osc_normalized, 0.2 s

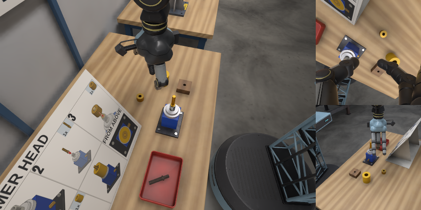R 719 -79 202, -1 -6 -100, 37 -93 5, 40, tips 0 -33 175, 30 122 160, 0 31 178, -30 124 158. Camera 696 322 618, 1 -57 -82, -100 -6 2

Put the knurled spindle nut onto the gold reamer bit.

[0.148, -0.117, -0.068, 0.025, 0.005, 0.495, 0.46, 0.000, 0.000, 0.000, 0.000, 0.000, 0.000, 0.000, 0.000, 0.000, 0.000, 0.004, -0.008]
